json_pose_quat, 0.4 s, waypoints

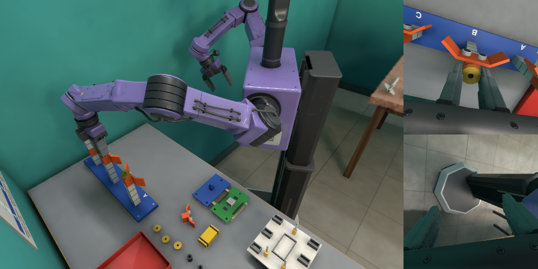R 254 -222 192, -49 -1 -87, -86 16 48, 94. L 604 294 191, -1 0 -100, -90 43 1, 27. Base. Camera 86 804 758, 21 -74 -64, -97 -22 -6
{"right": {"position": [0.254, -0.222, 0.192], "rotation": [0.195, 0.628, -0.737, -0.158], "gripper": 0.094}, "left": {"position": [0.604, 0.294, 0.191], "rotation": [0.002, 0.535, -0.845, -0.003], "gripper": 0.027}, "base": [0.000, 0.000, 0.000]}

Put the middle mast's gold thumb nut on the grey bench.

{"right": {"position": [0.255, -0.222, 0.192], "rotation": [0.195, 0.628, -0.736, -0.159]}, "left": {"position": [0.605, 0.293, 0.193], "rotation": [-0.002, 0.740, -0.673, 0.001], "gripper": 0.000}}
